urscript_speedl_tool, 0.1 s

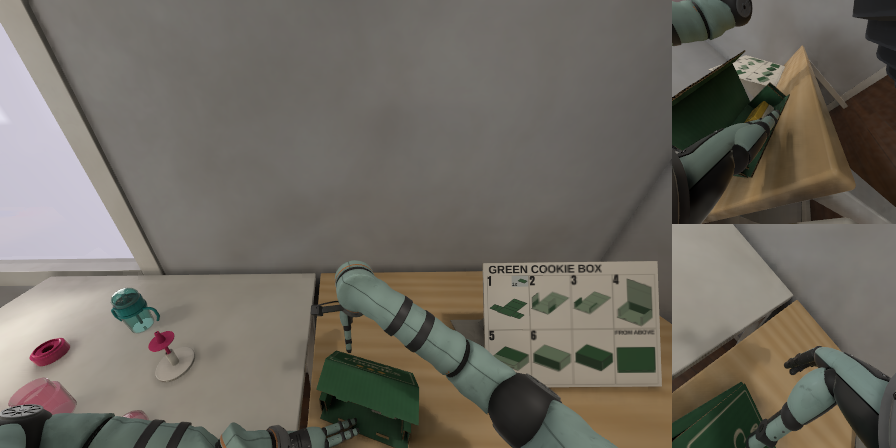R 21 500 350, 1 96 -29, 0 29 96, 81, tips 13 -10 103, 18 89 104, 3 90 105. L -41 638 172, 20 97 10, -88 23 -41, 24, tips 47 -87 62, 23 -122 80, 4 -126 89. Base. Camera 1381, -1 49 87, 100 2 0

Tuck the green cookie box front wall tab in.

speedl(in_tool([-0.060, -0.025, 0.006, 0.02, 0.02, 0.15]), a=5) # right
rq_move(0) # right
set_thumb([0.000, 0.000, 0.000]) # right
set_index([0.000, 0.000, 0.000]) # right
set_middle([0.000, 0.000, 0.000]) # right
speedl(in_tool([0.035, 0.031, -0.167, 0.00, 0.09, 0.34]), a=5) # left
rq_move(178) # left
set_thumb([0.000, 0.000, 0.000]) # left
set_index([0.000, 0.000, 0.000]) # left
set_middle([0.000, 0.000, 0.000]) # left
set_base([0.000, 0.000, 0.00])
